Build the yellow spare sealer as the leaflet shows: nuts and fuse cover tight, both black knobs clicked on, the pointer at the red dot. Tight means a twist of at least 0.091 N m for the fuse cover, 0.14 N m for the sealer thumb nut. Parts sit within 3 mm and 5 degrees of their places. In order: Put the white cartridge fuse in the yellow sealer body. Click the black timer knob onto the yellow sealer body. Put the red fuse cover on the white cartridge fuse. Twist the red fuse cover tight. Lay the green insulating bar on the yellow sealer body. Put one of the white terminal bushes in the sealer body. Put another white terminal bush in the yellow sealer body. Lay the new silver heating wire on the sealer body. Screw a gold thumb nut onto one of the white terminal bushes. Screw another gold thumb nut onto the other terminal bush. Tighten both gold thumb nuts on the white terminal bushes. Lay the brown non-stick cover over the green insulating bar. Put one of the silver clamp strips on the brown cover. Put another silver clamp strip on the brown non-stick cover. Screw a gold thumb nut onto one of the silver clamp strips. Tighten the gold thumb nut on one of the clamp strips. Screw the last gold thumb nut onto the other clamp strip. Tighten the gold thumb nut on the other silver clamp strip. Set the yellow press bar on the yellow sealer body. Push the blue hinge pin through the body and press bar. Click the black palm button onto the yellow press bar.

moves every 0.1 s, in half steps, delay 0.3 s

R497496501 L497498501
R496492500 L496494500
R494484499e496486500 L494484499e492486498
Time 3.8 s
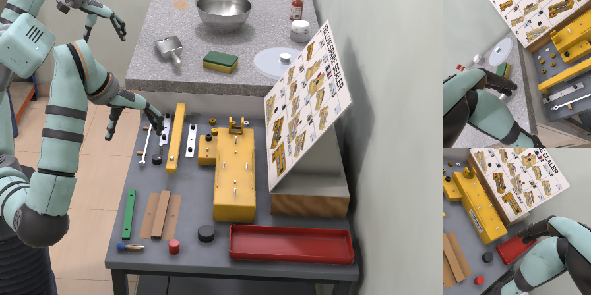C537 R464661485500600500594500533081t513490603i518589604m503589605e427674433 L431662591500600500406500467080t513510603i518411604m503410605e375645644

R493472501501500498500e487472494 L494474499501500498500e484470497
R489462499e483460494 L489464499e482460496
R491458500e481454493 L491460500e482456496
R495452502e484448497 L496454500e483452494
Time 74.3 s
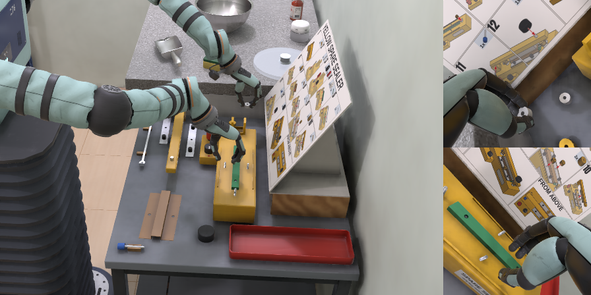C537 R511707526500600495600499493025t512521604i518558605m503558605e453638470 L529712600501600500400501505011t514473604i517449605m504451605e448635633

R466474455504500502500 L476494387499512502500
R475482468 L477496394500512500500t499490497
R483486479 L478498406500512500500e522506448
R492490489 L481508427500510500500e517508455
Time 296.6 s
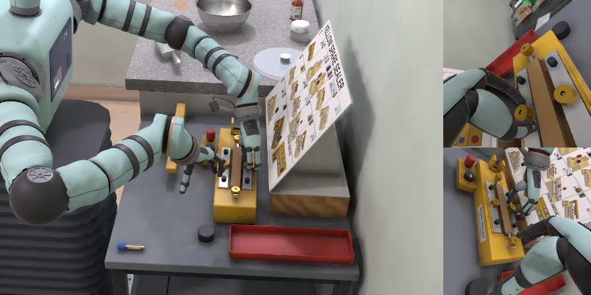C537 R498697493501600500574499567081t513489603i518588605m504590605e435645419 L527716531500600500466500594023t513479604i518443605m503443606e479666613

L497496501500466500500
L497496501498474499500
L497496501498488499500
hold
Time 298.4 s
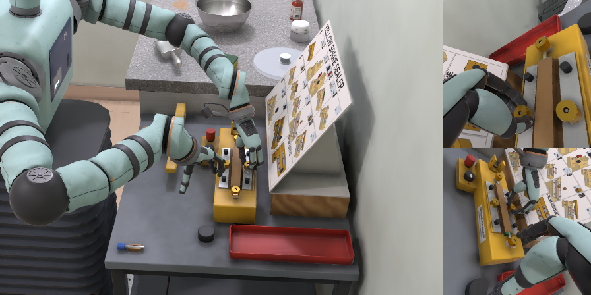C537 R498697493501600500574499567081t513489603i518588605m504590605e435645419 L526716531500600500445500584012t514472604i518448605m503448605e479665616

L496496503500534500500t496481493i500514495
L497496501500534500500t496481492i500515494m501507497
L496496503500536500500t494481492
L496496503500534500500
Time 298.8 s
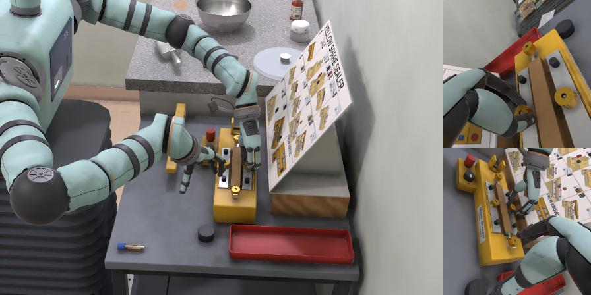C537 R498697493501600500574499567081t513489603i518588605m504590605e435645419 L527716531500600500468500595011t517472604i517447605m503449605e479666614

L497496501500524500500
L499496502500516500500
L498496504500512500500t491481492i499512495
L498496504501512498500
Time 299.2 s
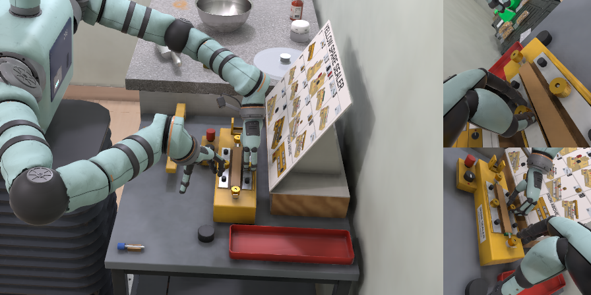C537 R498697493501600500574499567081t513489603i518588605m504590605e435645419 L526716531500600500494500600010t518471604i518449605m503449605e479666609

L499496502501512498500t490482492i500511496m501509496
L501496503500512500500
L503496504500520500500
L505496504500528500500t490482492i499508497
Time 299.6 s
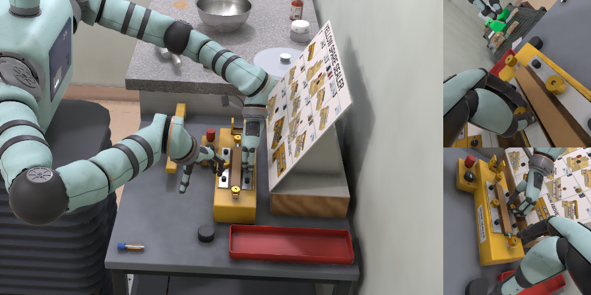C537 R497697493501600500574499567081t513489603i518588605m504590605e435645419 L526716531500600500504500600009t517471604i517450604m504448605e479666606

L499498502500500500500t498482492i498510496m500508496
hold
Lt498482493m500509497
hold
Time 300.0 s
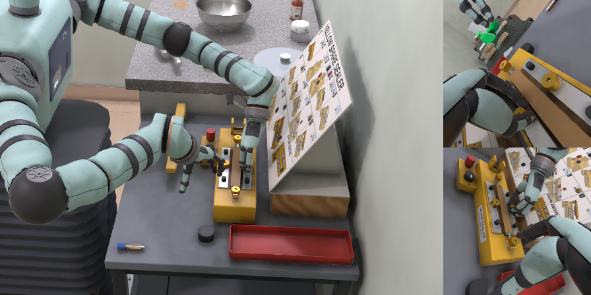C537 R497697493501600500574499567081t513489603i518588605m504590605e435645419 L526716531500600500519500598008t518470603i519452604m504448605e479666602

hold
hold
L503496504t497485493
L507494503t496488495i500507497m500507497
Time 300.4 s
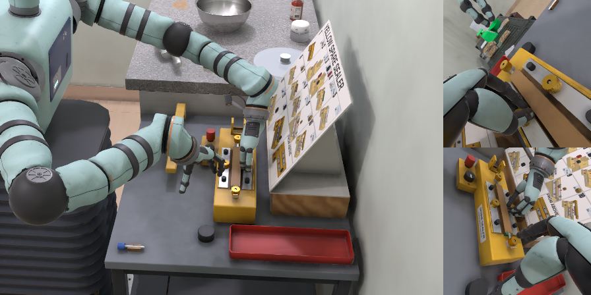C537 R498697493501600500574499567081t513489603i518588605m504590605e435645419 L525716531500600500514500599003t519466602i517453603m504449605e479666604

L511494505500496500500t494499499i501500500m500501499
L511494505500484500500t493509502i501492502m500495500
L509494504500470500500t492512502i500491502m500494500
L505496504500464500500t491513502i500491501m500494500
L501498503500462500500t491509500i500495500m500497500
L499496502501462498500t497503500i500499500
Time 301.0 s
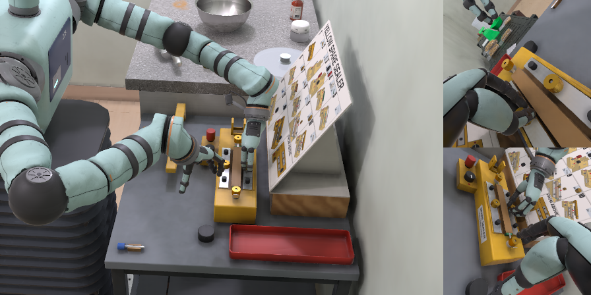C537 R497697493501600500574499567081t513489603i518588605m504590605e435645419 L526715531499600500510500600008t520469603i518450604m504447605e479666604

L496494503501464498500t500499500
L496494503498464499500i500501500
L497496501498464499500
L497498501500466500500t501499500
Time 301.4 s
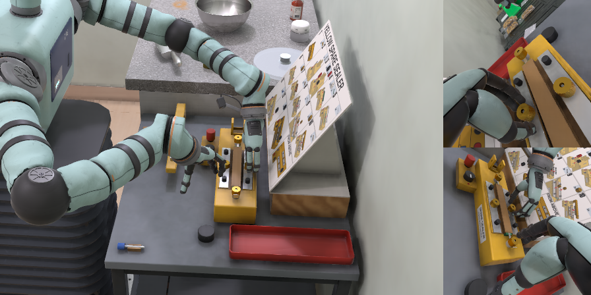C537 R498698493501600500574499567081t513489603i518588605m504590605e435645419 L528715531500600500482499598027t511481604i518441605m504442605e479666610

L497498501500466500500
L497498501498464499500
L497496501498466499500e504492502
L496496503500480500500
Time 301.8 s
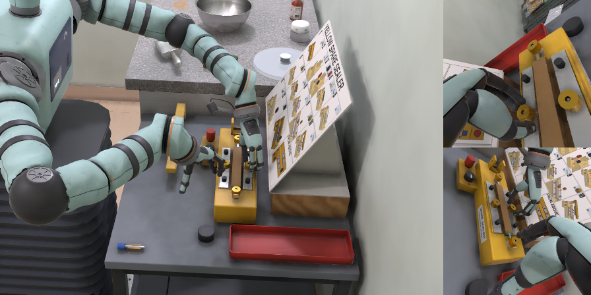C537 R498697493501600500574499567081t513489603i518588605m504590605e435645419 L527715531500600500456500590024t512479605i518442605m504442605e479665614

L496496503500492500500
hold
hold
Lt500497500i500503500m500503500
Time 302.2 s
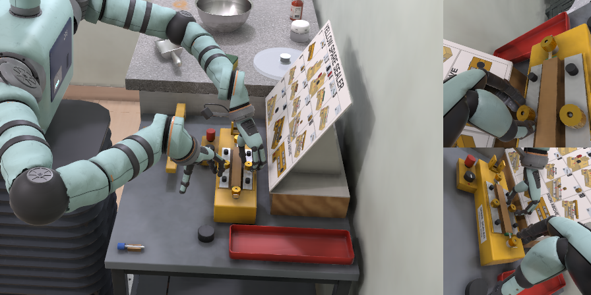C537 R498697493501600500574499567081t513489603i518588605m504590605e435645419 L527715531500600500437500578024t512479605i518442605m504442605e480664615

L496498503t500495500i500506500m500505500
L495500502t500495500m500505500
Lt500495500i500506500m500505500
L496498503500504500500t500500499i500501500m500505500
L496496503500516500500t501495498i500505498m500502499
